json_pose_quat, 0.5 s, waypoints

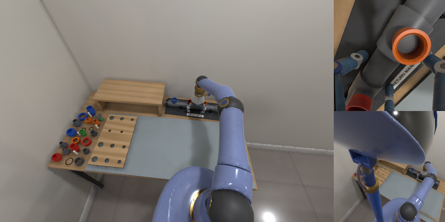R 691 17 29, 1 0 -100, -100 1 -1, 82, tips 0 -49 147, 42 24 147, -43 25 147. Base. Camera 16 158 842, 61 6 -79, 10 -100 0
{"arm": {"position": [0.691, 0.017, 0.029], "rotation": [0.005, -0.705, 0.709, -0.003], "gripper": 0.082, "thumb": [0.000, -0.049, 0.147], "index": [0.042, 0.024, 0.147], "middle": [-0.043, 0.025, 0.147]}, "base": [0.000, 0.000, 0.000]}

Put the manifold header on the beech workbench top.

{"arm": {"position": [0.683, 0.017, 0.129], "gripper": 0.086, "thumb": [0.000, -0.052, 0.147], "index": [0.045, 0.026, 0.147], "middle": [-0.045, 0.026, 0.147]}}
